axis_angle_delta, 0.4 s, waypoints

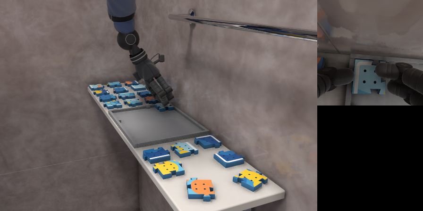R 837 -51 33, 47 -11 -88, 0 -99 13, 39, tips 0 -35 163, 15 16 157, -15 37 165. Base. Camera 393 -1073 403, 36 87 -33, 92 -38 0

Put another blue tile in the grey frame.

position: -0.8 0.6 1.8; rotation: 0.15 0.99 0.01 1.8; gripper: 5.2; thumb: 0.0 -0.2 -0.1; index: 0.0 2.0 0.7; middle: 0.0 0.1 0.0
base: 0.0 0.0 0.0
